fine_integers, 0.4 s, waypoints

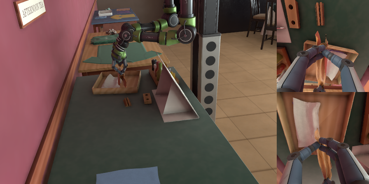R 440 -94 168, -1 0 -100, -100 6 1, 0, tips 0 -16 143, 12 -2 143, -12 -5 144. L 450 89 169, -1 0 -100, 100 -6 -1, 0, tips 0 6 143, 12 -2 146, -12 -5 143. Base. Camera 460 1633 743, -7 -90 -42, -99 10 -7
43984,-9417,16761,21519,-22792,-165,0,0,-1560,14269,1152,-163,14322,-1151,-459,14432,45035,8917,16874,-22747,-21488,124,0,0,648,14262,1151,-160,14647,-1151,-474,14299,0,0,0

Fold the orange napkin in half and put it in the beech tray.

44006,-9171,16766,21506,-22790,-136,0,0,-461,13766,1151,-740,13953,-1152,-1432,13872,45059,9172,16836,-22760,-21503,161,0,0,-577,13656,1152,1424,13824,-1152,-51,14093,-8,82,0
